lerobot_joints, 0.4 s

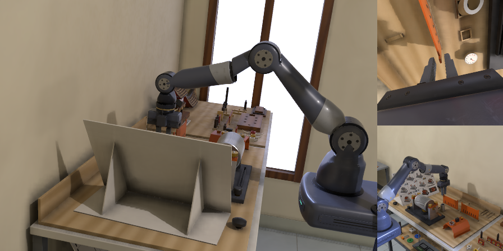R joints 3 58 49 0 74 89, 667 -35 118, 0 0 -100, -100 4 0, 22. Torso joints 473. Base. Camera 350 1411 634, 15 -95 -28, -98 -18 9
{"j1.pos": 3.4, "j2.pos": 58.0, "j3.pos": 48.5, "j4.pos": 0.3, "j5.pos": 73.5, "j6.pos": 88.9, "grip.pos": 20, "t1.pos": 472.8, "forward.pos": 0.0, "left.pos": 0.0, "turn_left.pos": 0.0}

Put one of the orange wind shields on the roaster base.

{"j1.pos": 3.4, "j2.pos": 59.3, "j3.pos": 50.0, "j4.pos": 0.3, "j5.pos": 70.6, "j6.pos": 88.9, "grip.pos": 20, "t1.pos": 472.8, "forward.pos": 0.0, "left.pos": -0.1, "turn_left.pos": 0.0}
